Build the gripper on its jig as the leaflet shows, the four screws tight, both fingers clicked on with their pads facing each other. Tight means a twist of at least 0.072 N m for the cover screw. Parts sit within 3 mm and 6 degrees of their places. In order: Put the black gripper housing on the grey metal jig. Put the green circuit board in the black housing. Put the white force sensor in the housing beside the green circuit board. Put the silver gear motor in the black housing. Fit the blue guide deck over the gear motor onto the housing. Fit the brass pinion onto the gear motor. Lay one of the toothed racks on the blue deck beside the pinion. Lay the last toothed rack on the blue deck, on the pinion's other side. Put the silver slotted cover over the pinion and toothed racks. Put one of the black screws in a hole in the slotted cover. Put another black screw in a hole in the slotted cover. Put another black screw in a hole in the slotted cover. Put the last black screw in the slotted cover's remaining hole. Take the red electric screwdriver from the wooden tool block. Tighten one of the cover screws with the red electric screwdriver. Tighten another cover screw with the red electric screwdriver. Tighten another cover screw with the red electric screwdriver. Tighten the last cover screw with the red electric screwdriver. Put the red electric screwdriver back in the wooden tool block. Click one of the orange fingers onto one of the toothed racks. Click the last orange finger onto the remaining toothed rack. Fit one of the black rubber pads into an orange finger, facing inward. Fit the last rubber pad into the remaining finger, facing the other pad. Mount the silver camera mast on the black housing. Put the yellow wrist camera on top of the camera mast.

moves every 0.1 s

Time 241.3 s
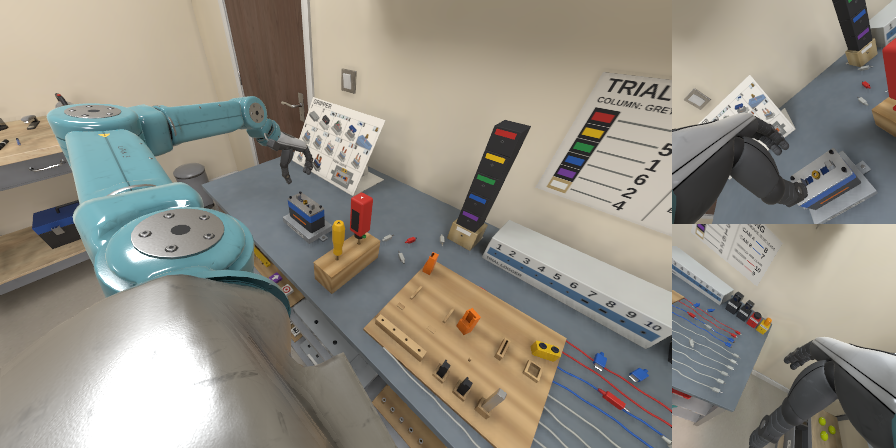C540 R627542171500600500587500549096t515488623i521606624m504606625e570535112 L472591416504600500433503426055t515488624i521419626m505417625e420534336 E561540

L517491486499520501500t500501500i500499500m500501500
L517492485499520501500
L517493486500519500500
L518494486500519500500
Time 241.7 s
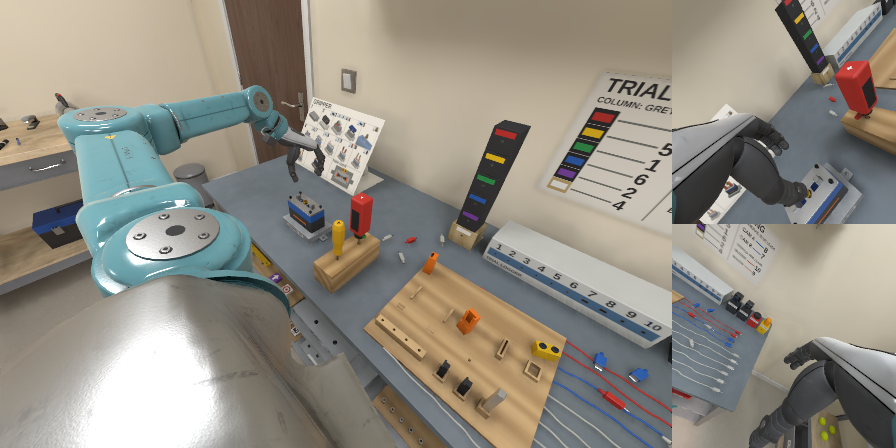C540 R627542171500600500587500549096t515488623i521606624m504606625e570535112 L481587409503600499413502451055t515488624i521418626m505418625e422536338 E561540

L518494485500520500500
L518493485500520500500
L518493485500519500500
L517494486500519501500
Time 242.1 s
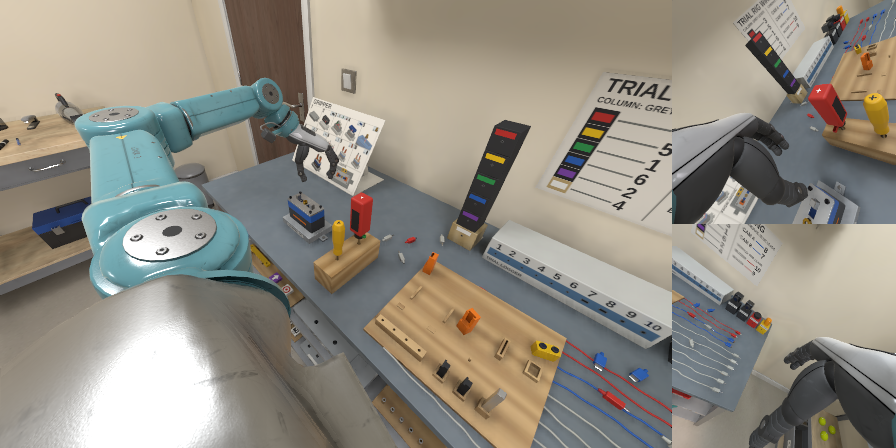C540 R627542171500600500587500549096t515488623i521606624m504606625e570535112 L488584402502600499402502478055t515488624i521418626m505418625e425536341 E561540

L518494485500520501500
L518494485500520500500
L517493485500519500500
L517493486500519500500
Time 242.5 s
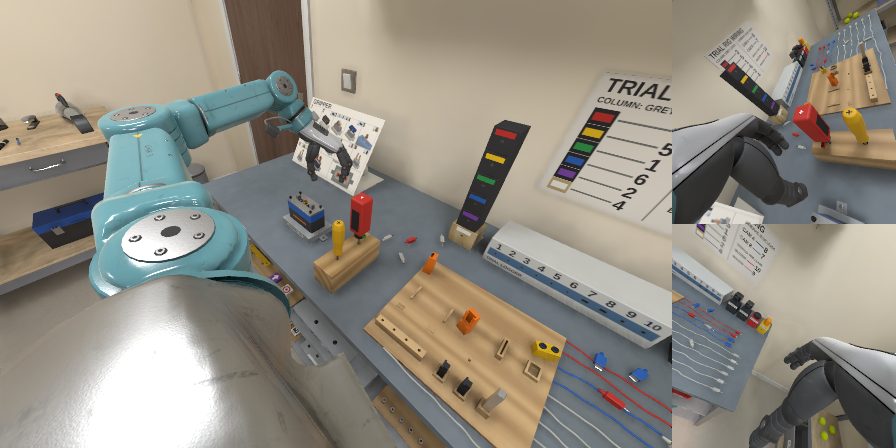C540 R626542171500600500587500549096t515488623i521606624m504606625e570535112 L496581396501600499400501507055t515488624i521418626m505418625e430537344 E561540

L518494486500519501500
L518494485500519500500
L518494485500520500500
L517494485500520500500
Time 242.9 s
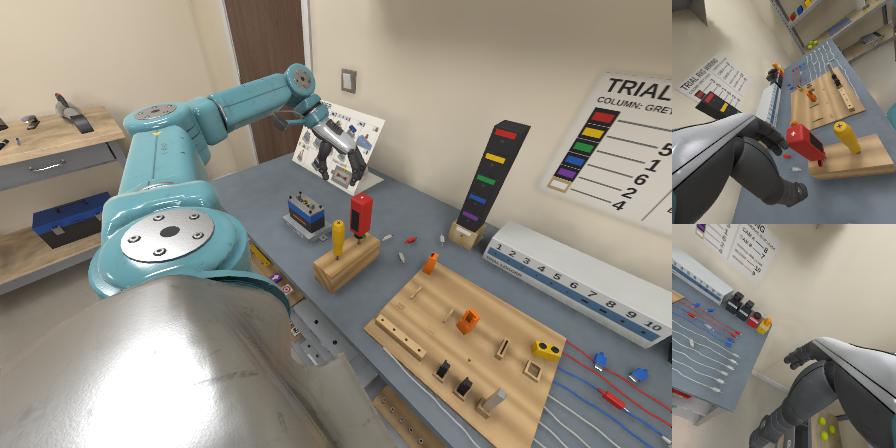C540 R626542171500600500587500549096t515488623i521606624m504606625e570535112 L502579391501600499405501531055t515488624i521418626m505418625e437537348 E561540

L518494485501519500500
L518494485501519500500
L518496485500519501500
L517499486500519500500
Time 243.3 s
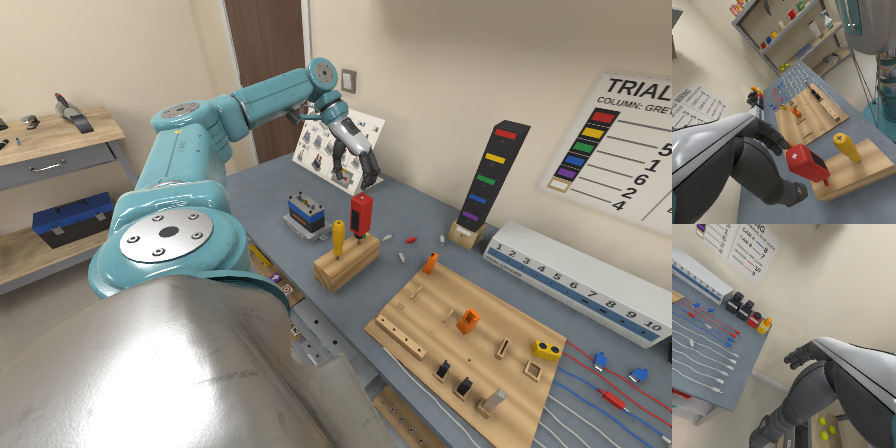C540 R627542171500600500587500549096t515488623i521606624m504606625e570535112 L511576384500600500420500560055t515488624i521418626m505418625e445538352 E561540

L516503487500517500500
L511506490500510500500
L506508494
L502506498
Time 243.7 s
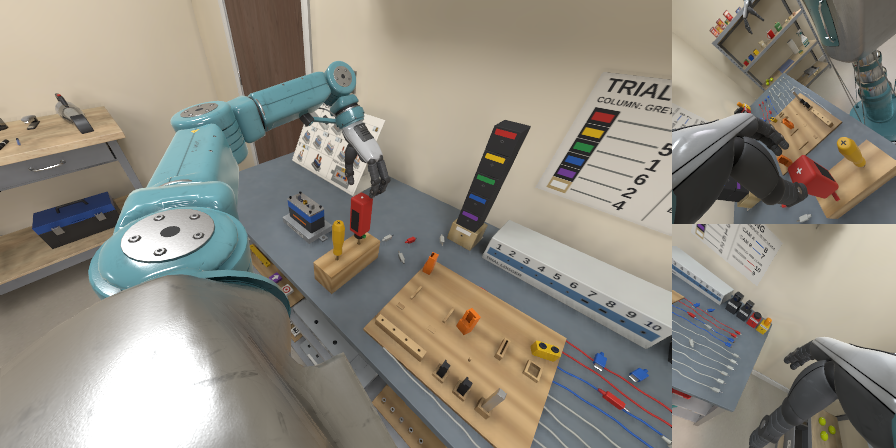C540 R626542171500600500587500549096t515488623i521606624m504606625e570535112 L516578379500600500431500572055t515488624i521418626m505418625e449539353 E561540

L501503500
L501501500
hold
hold
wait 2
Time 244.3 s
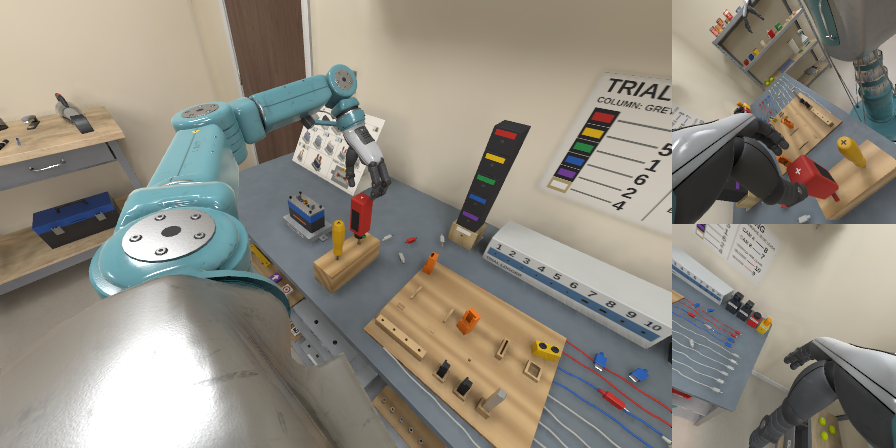C540 R627542171500600500587500549096t515488623i521606624m504606625e570535112 L516579379500600500430500572055t515488624i521418626m505418625e449539353 E561540

L499509500
L499518500
L499524500
L500525500
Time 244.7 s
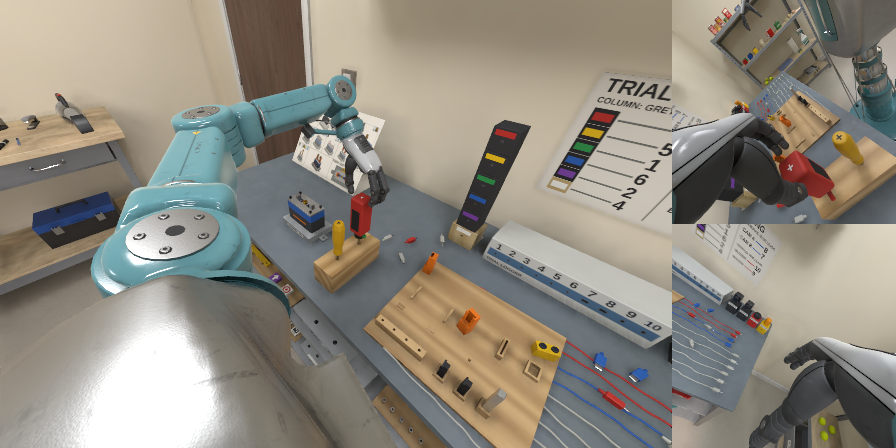C540 R627542171500600500587500549096t515488623i521606624m504606625e570535112 L516585379500600500430500572055t515488624i521418626m505418625e449540353 E561540

L500525500
L500524500
L500520500
L500515500
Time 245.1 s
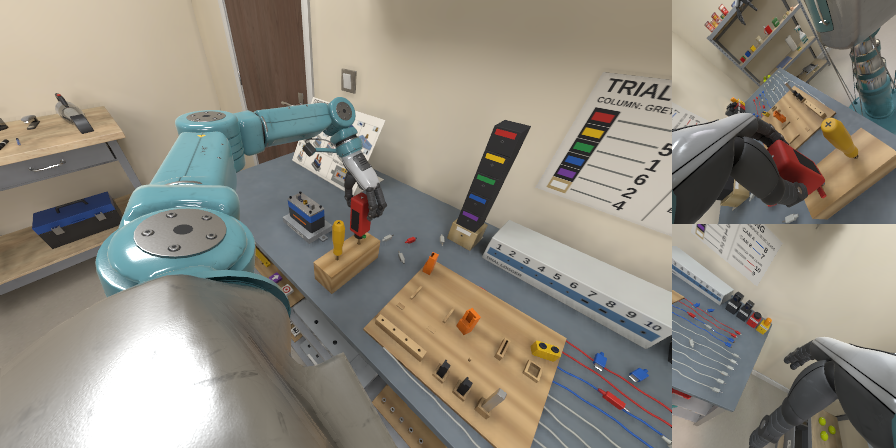C540 R627542171500600500587500549096t515488623i521606624m504606625e570535112 L516595379500600500430500572055t515488624i521418626m505418625e449541353 E561540

L500508500
L500503500
hold
hold
Lt500497500i500502500m500503500
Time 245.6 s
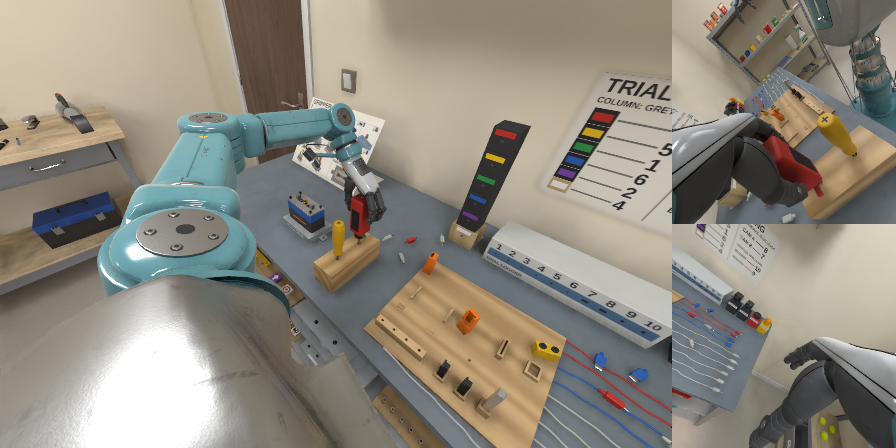C540 R627542171500600500587500549096t515488623i521606624m504606625e570535112 L516598379500600500430500572055t515488624i521418626m505418625e449542353 E561540

Lt500495500i500505500m500505500
hold
Lt500496500i500505500m499505500
Lt500496500i500505500m499505500
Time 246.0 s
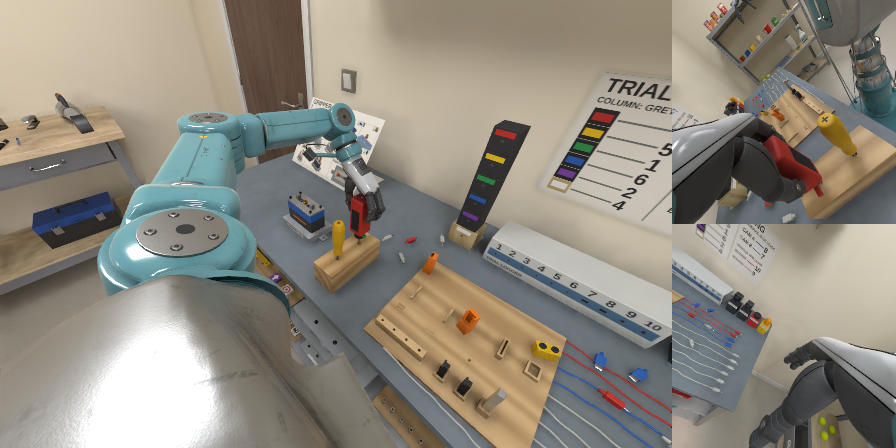C540 R627542171500600500587500549096t515488623i521606624m504606625e570535112 L516598379500600500430500572045t515483624i521424626m504424625e449542353 E561540

Lt500496500i500505500m500505500
Lt500496500i500506500m500505500
Lt500501500i500506500m501500500
Lt501488498i500508498m500504499
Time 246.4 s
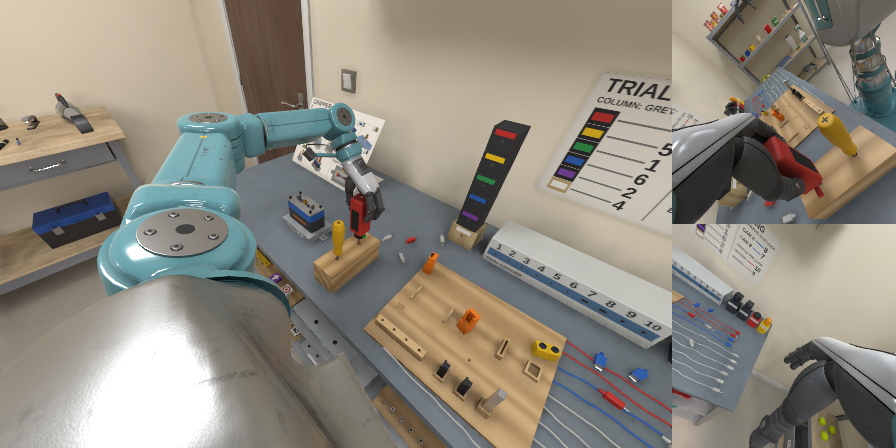C540 R626542171500600500587500549096t515488623i521606624m504606625e570535112 L516597379500600500430500572040t515483625i521428626m504427626e449542353 E561540

Lt502474493i500515495m500508497
Lt504462487i499521493m500512496
Lt503464488
Lt503464488i499523493m500513496
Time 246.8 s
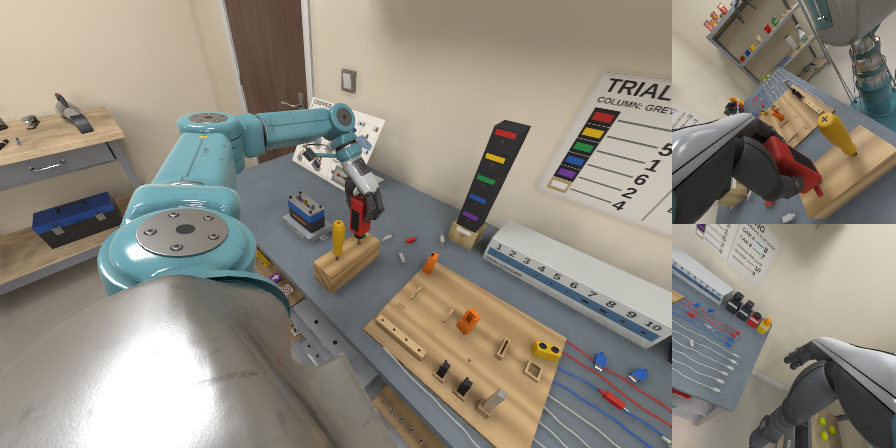C540 R626542171500600500587500549096t515488623i521606624m504606625e570535112 L516598379500600500430500572036t515479624i520429625m504428625e449542353 E561540

L500498500
L500495500
L500488500
L500481499
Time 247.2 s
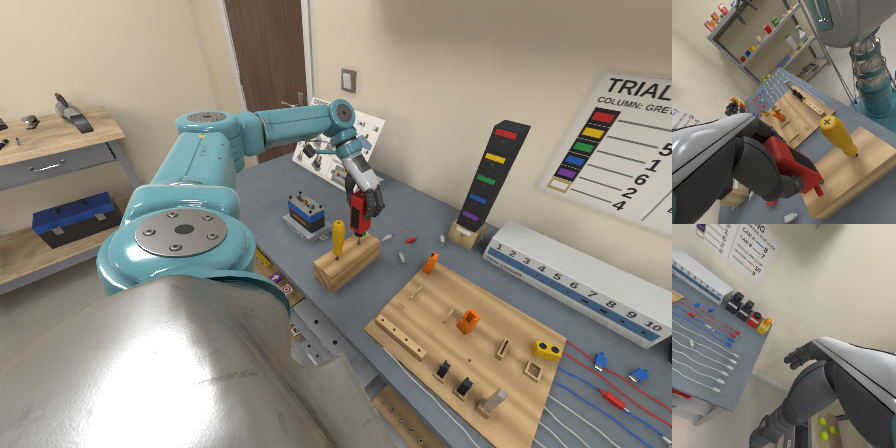C540 R626542171500600500587500549096t515488623i521606624m504606625e570535112 L516596379500600500430500572036t515479624i520429625m503428625e449541353 E561540

L500473499
L500468500
L500465500
L500465500
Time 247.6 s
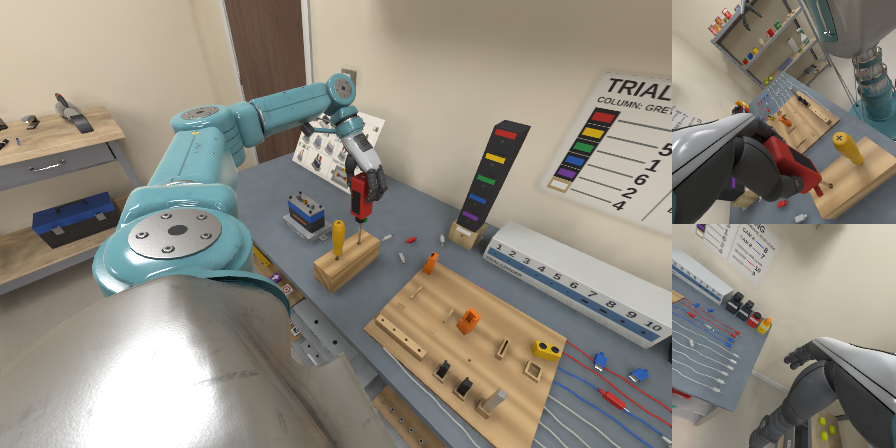C540 R627542171500600500587500549096t515488623i521606624m504606625e570535112 L516581379500600500430500572036t515479624i520429625m503428625e449540353 E561540

L499468501
L497473502500499500500
L494480504500493500500
L492485506500487500500
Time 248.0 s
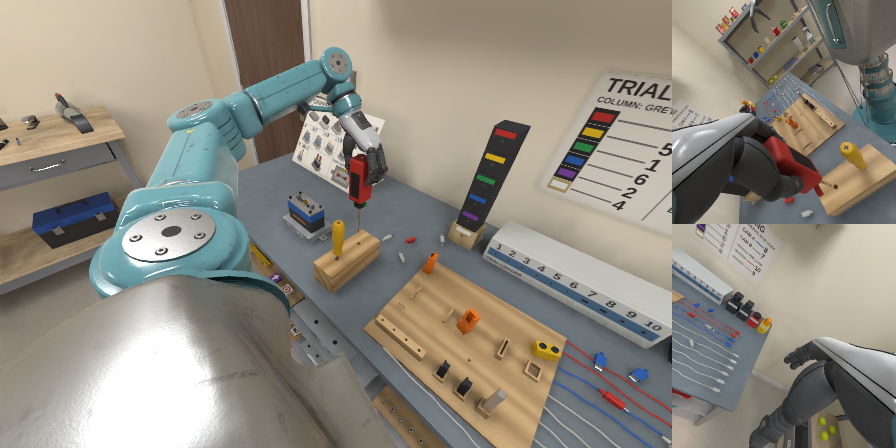C540 R626542171500600500587500549096t515488623i521606624m504606625e570535112 L514571381500600500426500567036t515479624i520429625m503428625e449538353 E561540

L491489507500483500500
L490492507500482500500
L489494507500481500500
L489495508500481500500
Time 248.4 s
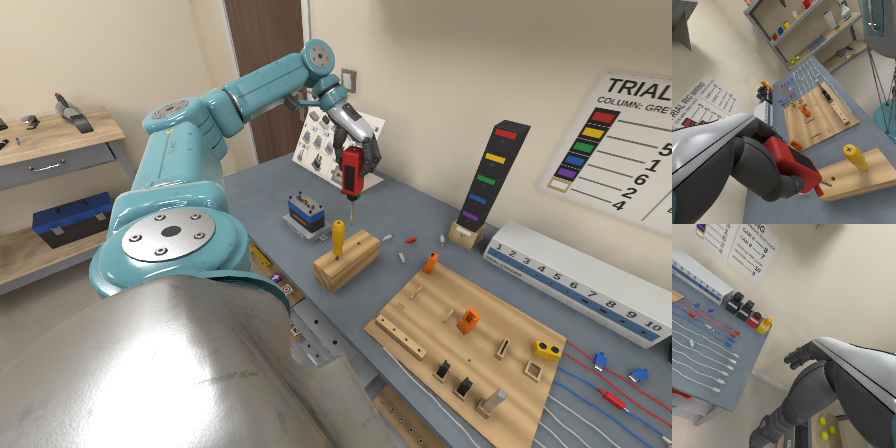C540 R626542171500600500587500549096t515488623i521606624m504606625e570535112 L510569384500600500411500545036t515479624i520429625m503428625e442537350 E561540

L489496508500482500500
L489497508500482500500e483501492
L489498508500482500500e484503492
L489498508500481500500e484502492
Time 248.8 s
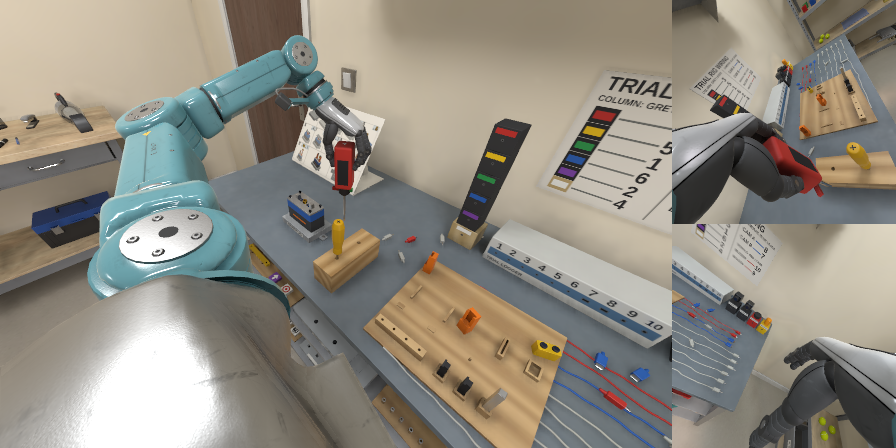C540 R626541171500600500587500549096t515488623i521606624m504606625e570535112 L505567387500600500402500519036t515479624i520429625m503428625e434536347 E561540

L489498508500481500500e484501492
L488498508500482499500
L488498508500482499500
L489499508500482500500
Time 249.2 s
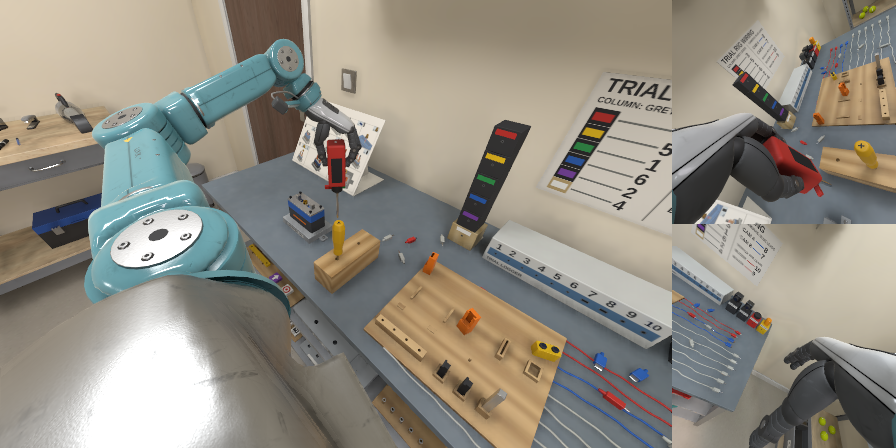C540 R627542171500600500587500549096t515488623i521606624m504606625e570535112 L500567391500600500400500492036t515479624i520429625m503428625e429537343 E561540

L489498508501482500500
L489498508501481500500
L489498508500481500500
L489499508500482500500
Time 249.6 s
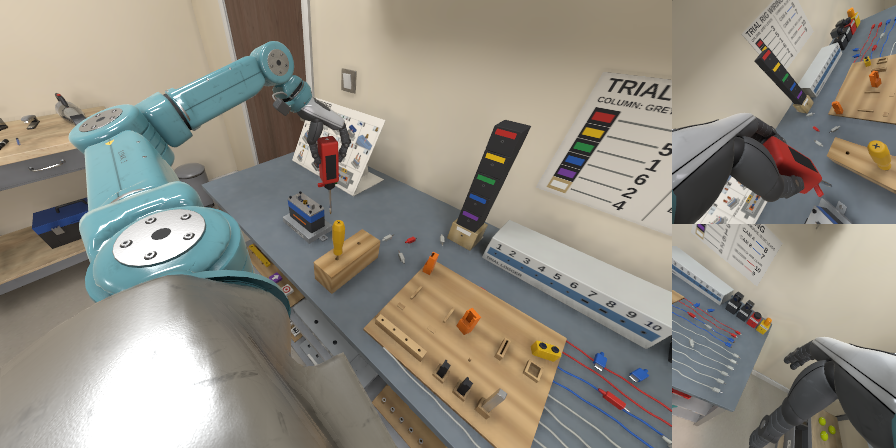C540 R626542171500600500587500549096t515488623i521606624m504606625e570535112 L495567394500600500406500465036t515479624i520429625m503428625e424537340 E561540

L489498509500482500500
L488498509500481500500
L488498508500481500500
L489498508500482500500e495502496
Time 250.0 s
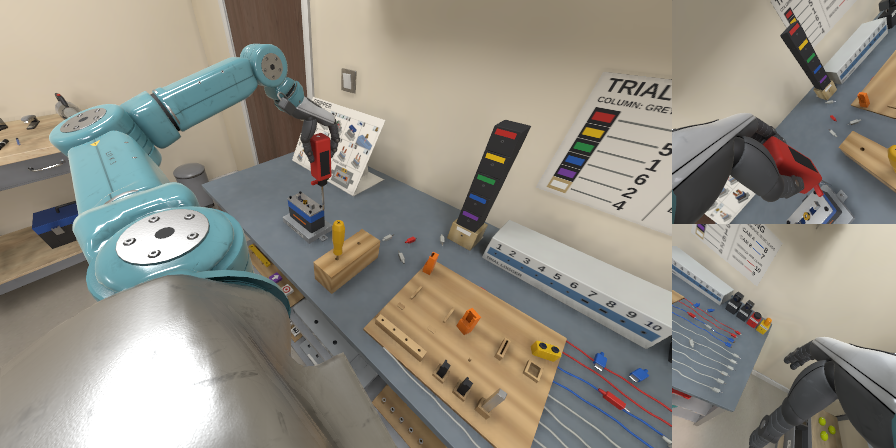C540 R626542171500600500587500549096t515488623i521606624m504606625e570535112 L490567398500600500419500441036t515479624i520429625m503428625e421536337 E561540

L489499508500482500500
L489499508501482500500
L488500508500481501500
L489499508500481500500
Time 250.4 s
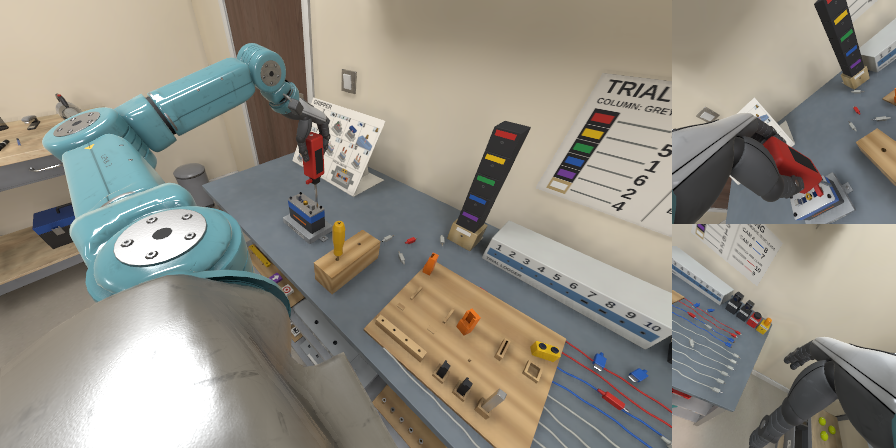C540 R627542171500600500587500549096t515488623i521606624m504606625e570536112 L486568401500600500436500423036t515479624i520429625m503428625e419537335 E561540

L490500508500482500500t502464487m501513496
L490501508501483500500
L491503506500488500500
L494505504500493500500
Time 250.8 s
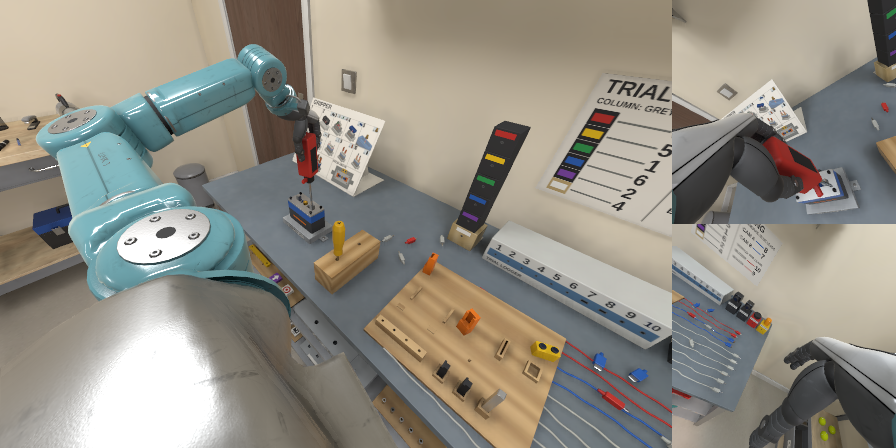C540 R627542171500600500587500549096t515488623i521606624m504606625e570536112 L482569405500600500456500410036t514479624i520429625m504428625e418536335 E561540

L497504502
L499502501
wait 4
L500499499
hold
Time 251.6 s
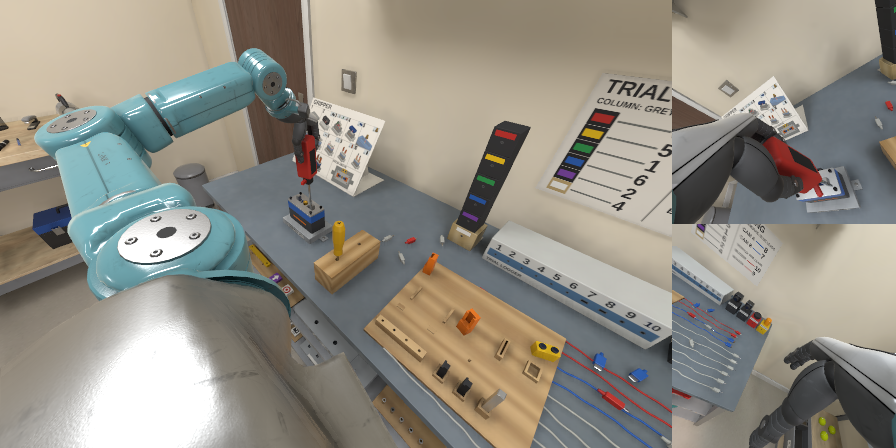C540 R627542171500600500587500549096t515488623i521606624m504606625e570536111 L481570405500600500458500409036t514479624i520429625m504428625e418536334 E561540

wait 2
L500500500500500501500
L501502499
L501503499499500501500
L501503499499500501500
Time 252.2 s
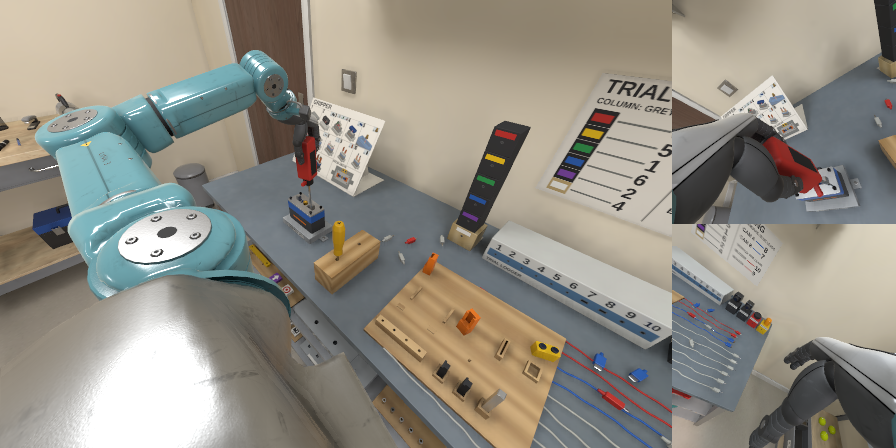C540 R627542171500600500587500549096t515488623i521606624m504606625e570536112 L481571405499600500458500409036t514479624i520429625m504428625e418536335 E561540

L501502499
L501502499
L500501500
L500501500
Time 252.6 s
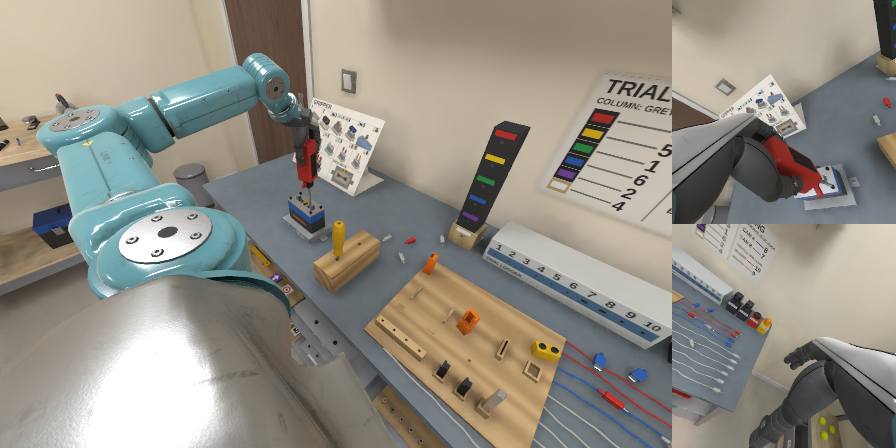C540 R627542171500600500587500549096t515488623i521606624m504606625e570536111 L482572405499600499458499409036t514479624i520429625m504428625e418536335 E561540

L500502500
L500502500t504465488
L500501500
hold
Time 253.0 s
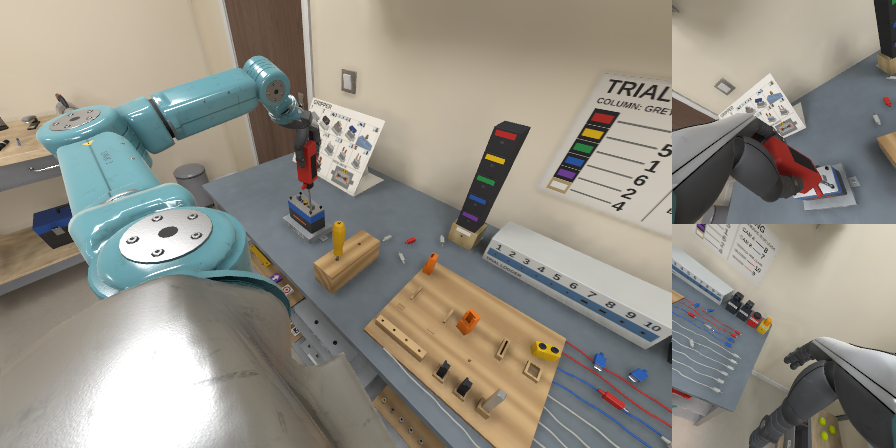C540 R627542171500600500587500549096t515488623i521606624m504606625e570536111 L482574405499600499458499409036t514479624i520429625m504428625e418536335 E561540

hold
hold
L500502499500501500500
L500505499
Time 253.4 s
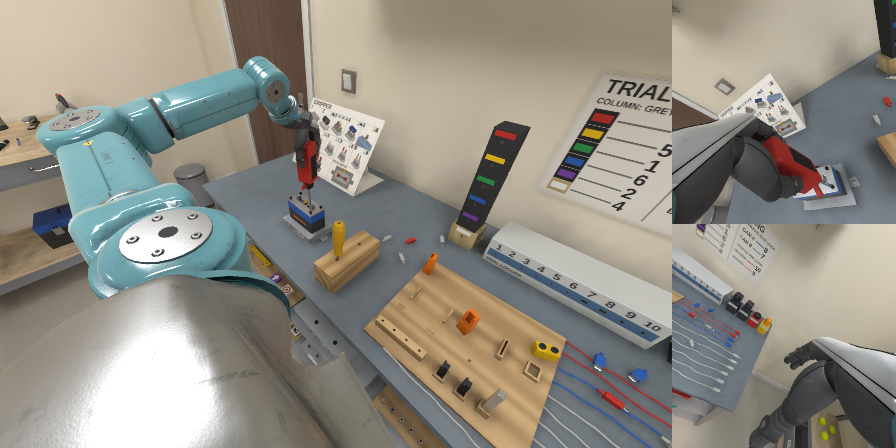C540 R627542171500600500587500549096t515488623i521606624m504606625e570536111 L482574405499600499457499409036t514479624i520429625m504428625e418536335 E561540

L499507499500502501500
L499508500500502501500
L499509501499502501500
L499510501499503500500
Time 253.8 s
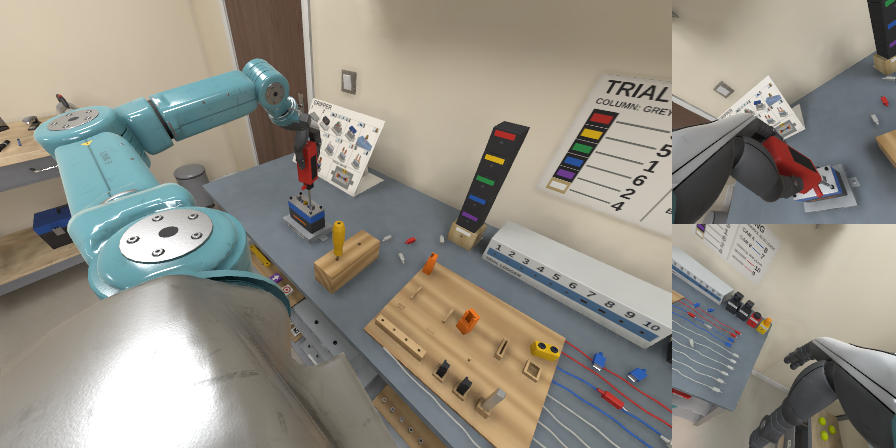C540 R627543171500600500587500549096t515488623i521606624m504606625e570536112 L482574405499600500455500411036t514479624i520429625m504428625e418536335 E561540

hold
L498510500499502501500
L499510500499502501500
L499511501499502501500
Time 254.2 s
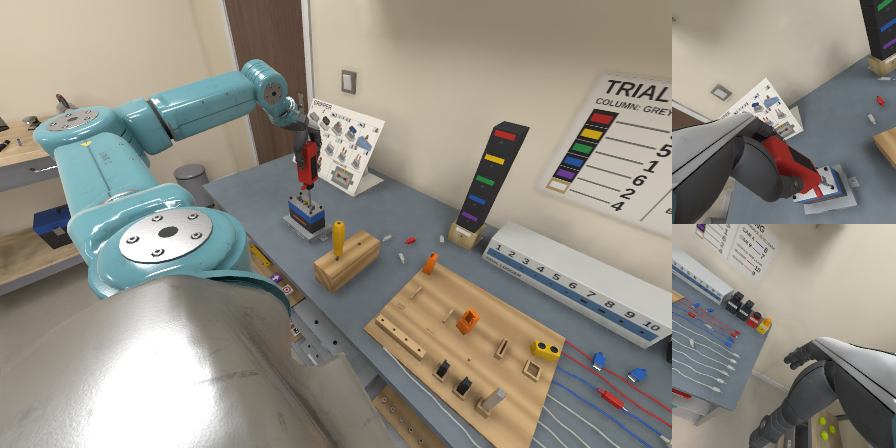C540 R627543171500600500587500549096t515488623i521606624m504606625e570536112 L482574405499600501452500412036t514479624i520429625m504428625e418536335 E561540

L499510501499503501500
hold
L499510501499502501500
L499510501499502501500
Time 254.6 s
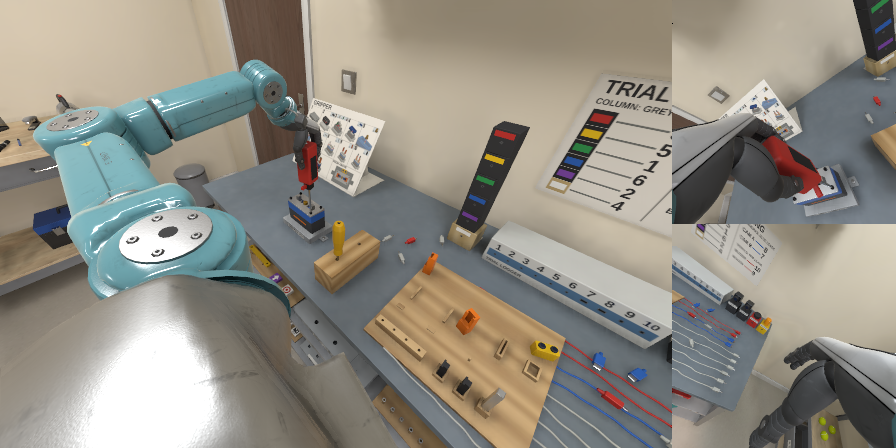C540 R627543171500600500587500549096t515488623i521606624m504606625e570536112 L482574405499600501449500414036t514479624i520429625m504428625e418536335 E561540

L499510501499503501500
hold
L499511500499502500500
L499510500499503500500
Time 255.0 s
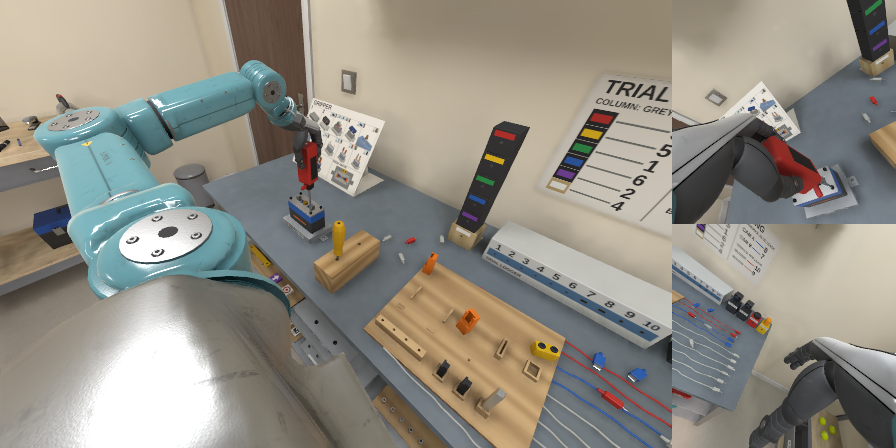C540 R627542171500600500587500549096t515488623i521606624m504606625e570536112 L482575405499600501447500415036t514479624i520429625m504428625e418536335 E561540

hold
L499511501499502501500
L499510501499502501500
L498510501499503501500
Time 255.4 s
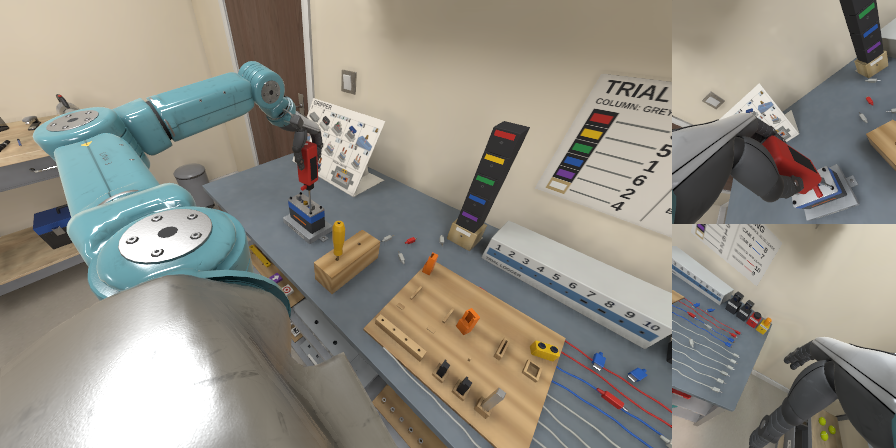C540 R627542171500600500587500549096t515488623i521606624m504606625e570536112 L482575405499600500444500417036t514479624i520429625m504428625e418536335 E561540

hold
L499511501499502501500
L499510500499502501500
L499510500499503501500
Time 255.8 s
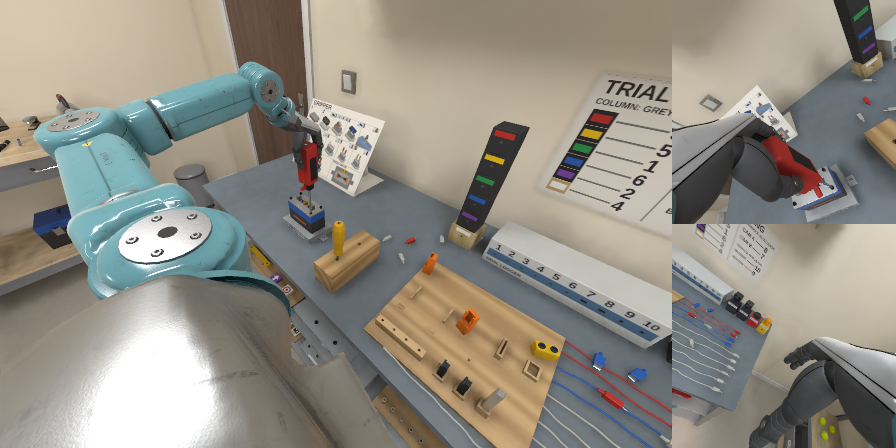C540 R627542171500600500587500549096t515488623i521606624m504606625e570536112 L482575405499600500441500419036t514479624i520429625m504428625e418536335 E561540

L499510501499503501500
L499511501
L499510501499502500500
L499510500499503501500
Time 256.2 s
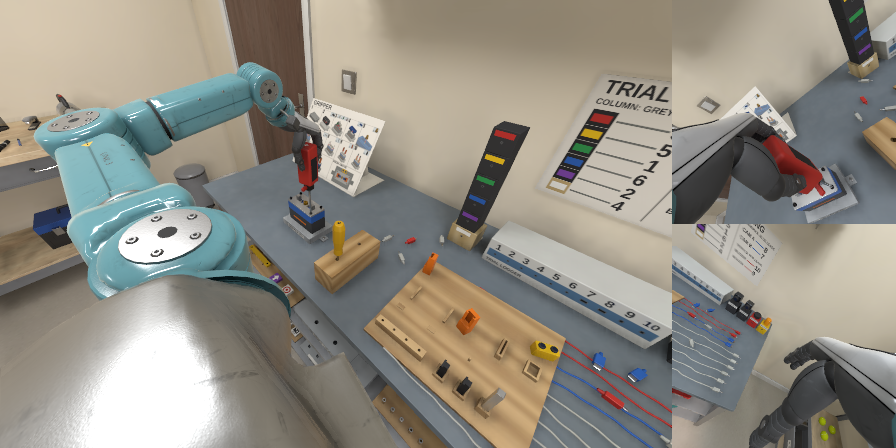C540 R627542171500600500587500549096t515488623i521606624m504606625e570536112 L482575405499600500439500421035t520479624i520429625m504430624e418536335 E561540

L500510500499503501500t497464487i501524492m501509497
L501500502500500500500
Lt488465487m501506498
hold
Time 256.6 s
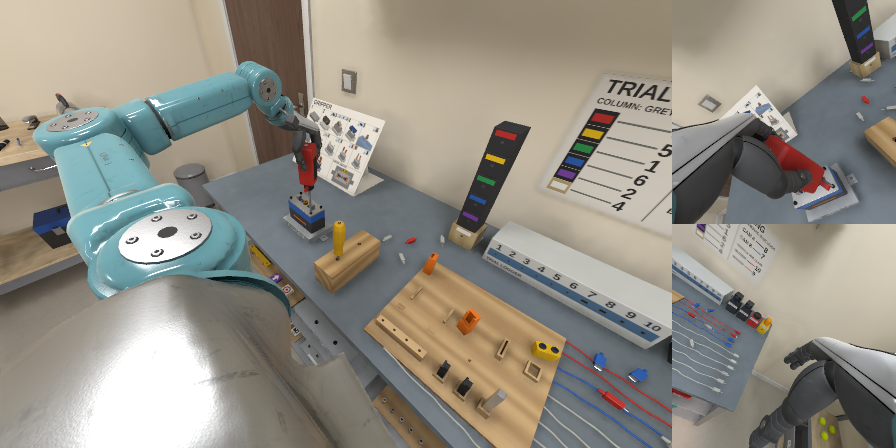C540 R627542171500600500587500549096t515488623i521606624m504606625e570536112 L481575405499600500440500420033t529479624i519429625m504434624e418536334 E561540

L502501499500502500500t484464487
Lt483465487i501525492
L502501500500500500500t481468489i502522494m501504499
L502501500500493500500t480473492i502518496m501502500
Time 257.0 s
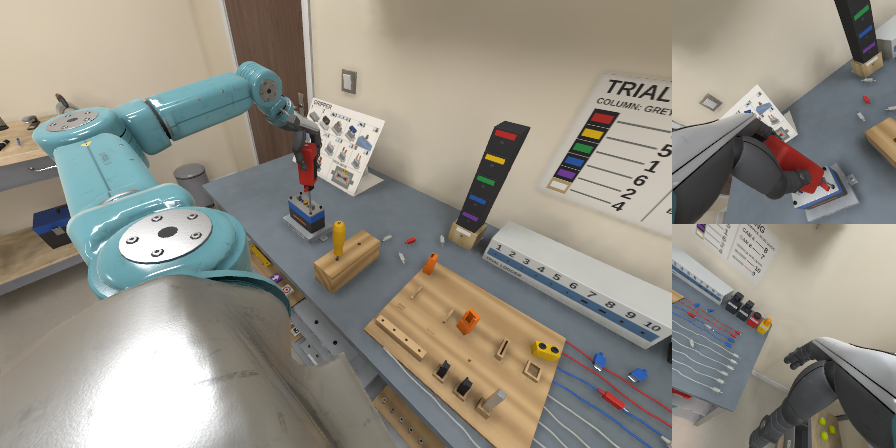C540 R627542171500600500587500549096t515488623i521606624m504606625e570536112 L481575405499600500442500418033t527479624i518428625m504433624e418536334 E561540

L502501500500487500500t481478494i503516497m501501500
L502501501500483500500t483480495i502514497m501501499
L501501501500482500500t486482495i502513497
L501501501500482500500t489483496i501512497
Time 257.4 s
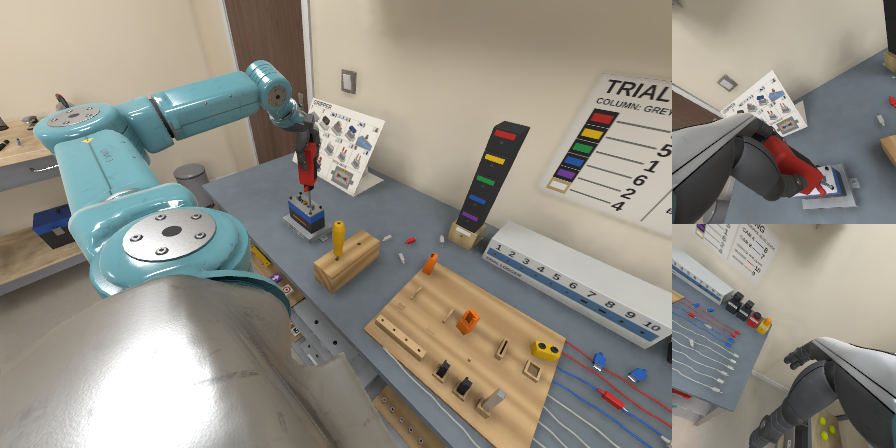C540 R627542171500600500587500549096t515488623i521606624m504606625e570536112 L482575405499600500464500407037t518480624i521428626m505429625e418534335 E561540

L500500501500482500500t491484496i501511497
L500499501500484500500t493485497i501510498m500504499
L500499501500486500500t496486497i500509498
L500498500500489500500
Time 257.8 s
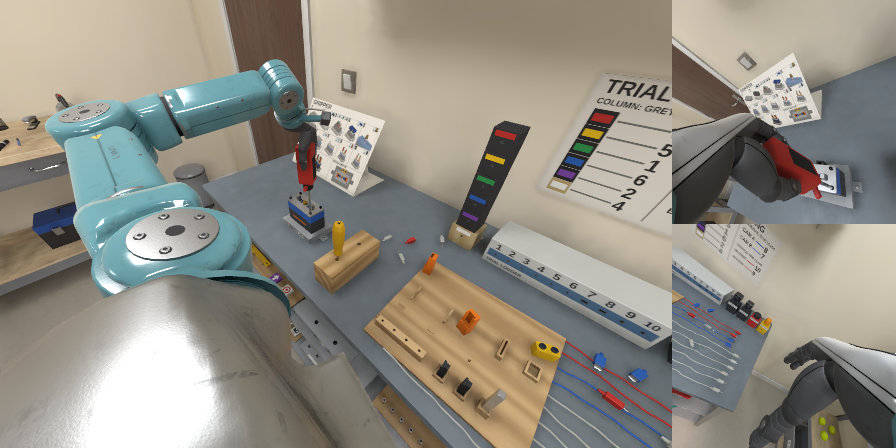C540 R627542171500600500587500549096t515488623i521606624m504606625e570536111 L482575405500600499489499401037t510480624i522429625m505427625e421534337 E561540

L500497500500493500500t501486498
L501496500500496500500t503486498i500508499
L500496500500497500500
Lt504486498
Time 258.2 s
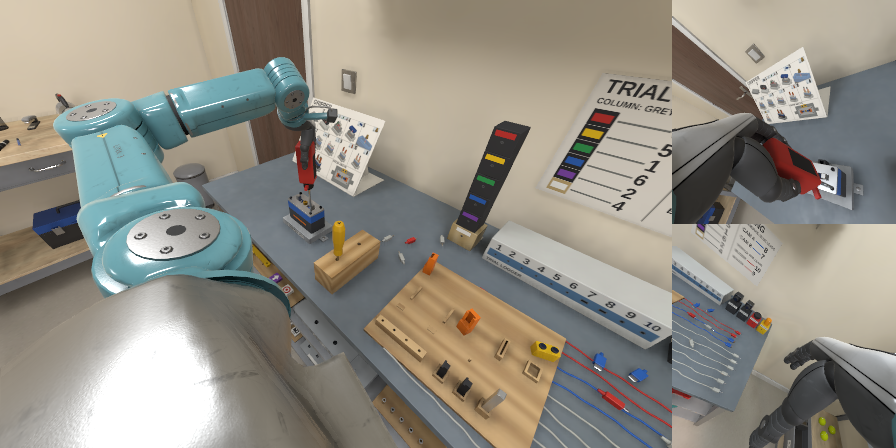C540 R627542171500600500587500549096t515488623i521606624m504606625e570536112 L482574406500600499497499400037t510480624i522429626m505427625e422534338 E561540

hold
Lt504486498i499508498
hold
L500496500t505480496i499511497m499508498
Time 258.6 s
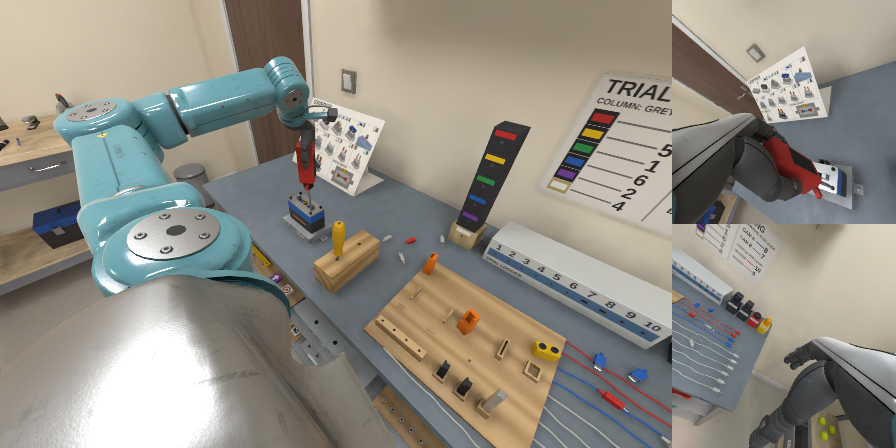C540 R627542171500600500587500549096t515488623i521606624m504606625e570536112 L482574406500600499497499400038t512480624i522429626m505427625e422534338 E561540

L500488501t506469490i499519494m500511497
L498482506500502500500t506463487i499523492m500513496
L493482516500507501500t505462487i499524492m500514496
L490486526500513501500t505463487
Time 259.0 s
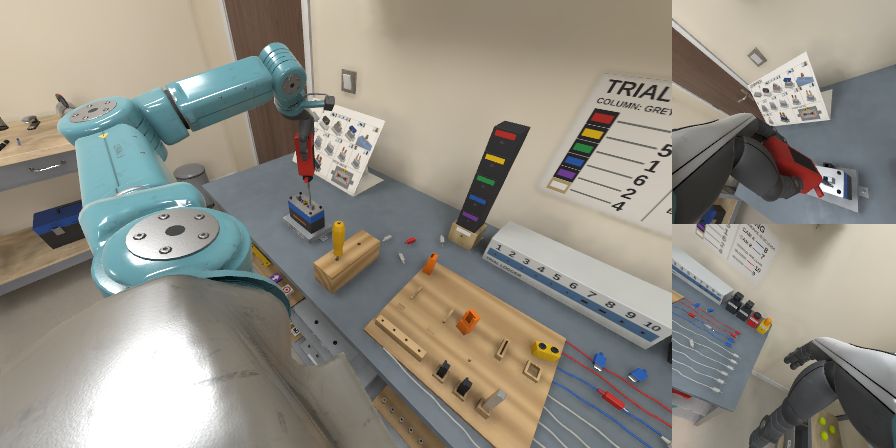C540 R627542171500600500587500549096t515488623i521606624m504606625e570536112 L480568409499600499493499400036t514479624i522429626m505428625e423534339 E561540

L487492532500516500500e507505506
L486498534500516500500
L487501532501516501500
L488502529501514501500
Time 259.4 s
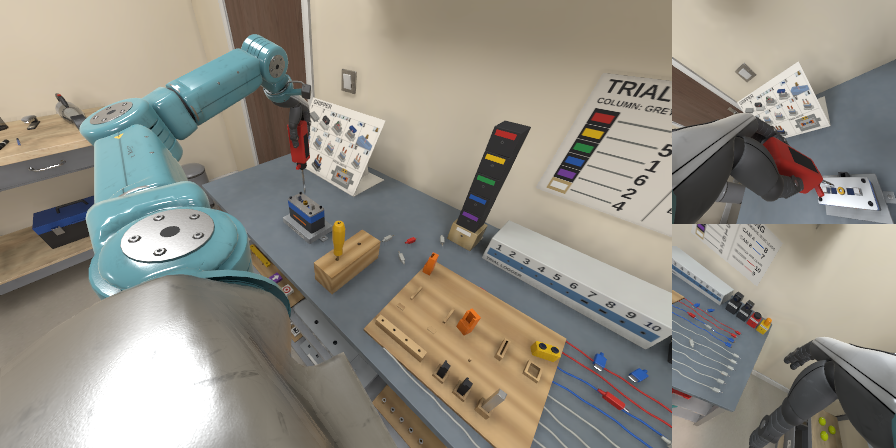C540 R627542171500600500587500549096t515488623i521606624m504606625e570536111 L475567421499600499473498404036t514479624i522429626m505428626e427535342 E561540

L490503523501511500500
L493504517500509500500t506463486
L496505511
L498504506501502501500
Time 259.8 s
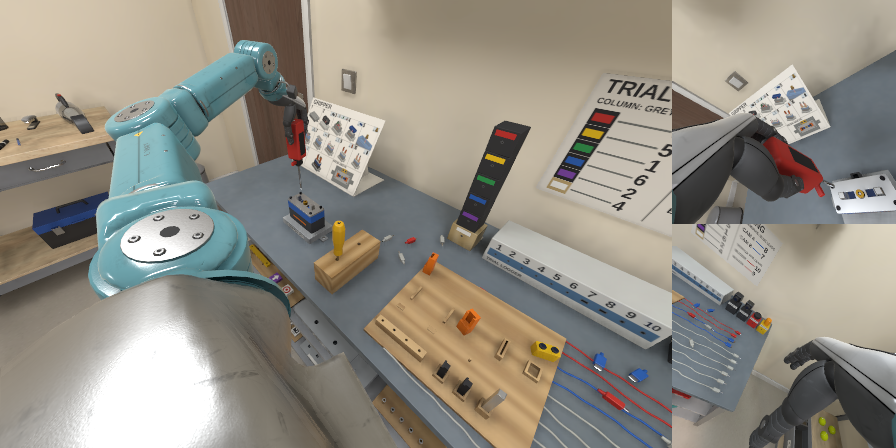C540 R627542171500600500587500549096t515488623i521606624m504606625e570536111 L472569430499600499458498409036t515479624i522429626m505428626e432536346 E561540

L499503502
L499501500
hold
L500500500
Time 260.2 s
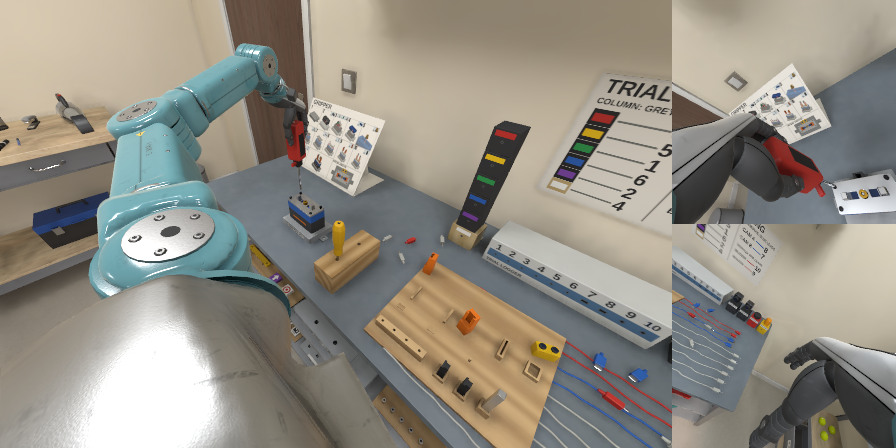C540 R627542171500600500587500549096t515488623i521606624m504606625e570536111 L471570431498600500458499409036t515479624i522429626m505428626e432536346 E561540

hold
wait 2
L500500500
L500502500
L500503500501500500500
